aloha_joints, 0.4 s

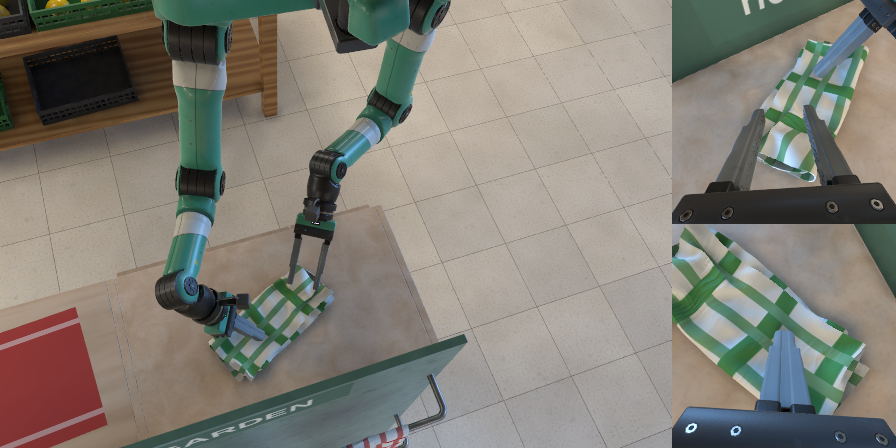R joints 20 20 81 -144 97 -82, 405 -198 1157, 23 54 -81, 92 -39 1, 0. L joints -52 -5 110 155 55 30, 330 -82 1206, 74 -38 -56, -45 -89 0, 43. Torso joints 621. Base. Camera 810 -250 2488, -41 19 -89, 27 96 8
[-0.901, -0.089, 1.927, 2.704, 0.951, 0.521, 0.54, 0.354, 0.347, 1.413, -2.512, 1.693, -1.429, 0.00, 0.621, 0.000, 0.000, 0.000]

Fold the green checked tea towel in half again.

[-0.860, -0.317, 1.981, 2.539, 0.645, 0.676, 0.37, 0.352, 0.345, 1.411, -2.515, 1.692, -1.428, 0.01, 0.621, 0.000, 0.000, 0.000]
